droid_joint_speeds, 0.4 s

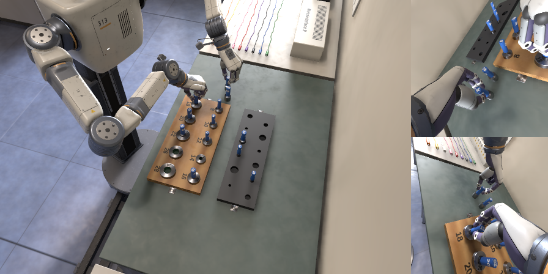R joints 68 16 -95 118 39 -62 45, 368 117 75, 4 1 -100, 45 89 2, 10, tips 15 33 124, 24 56 125, 6 60 125, -11 43 56, -22 42 51. L joints 1 76 -26 133 36 -54 46, 411 290 61, 0 0 -100, -97 22 0, 10, tips 15 -34 124, 24 -60 125, 6 -58 125, -10 -40 63, -21 -40 56. Torso joints 780. Camera 921 -539 1009, -35 46 -82, 80 61 0

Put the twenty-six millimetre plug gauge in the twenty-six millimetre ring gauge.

[0.00, 0.00, 0.00, -0.01, 0.00, 0.01, 0.00, 0.63, -0.001, -0.038, 0.002, 0.002, 0.041, 0.001, 0.000, 0.037, 0.002, 0.000, -0.003, 0.010, -0.001, -0.002, 0.006, 0.00, 0.00, 0.00, 0.00, 0.00, 0.00, 0.00, 1.00, 0.000, 0.000, 0.000, 0.000, 0.000, 0.000, 0.000, 0.000, 0.000, 0.000, 0.000, -0.006, 0.001, -0.001, -0.007, 0.000]
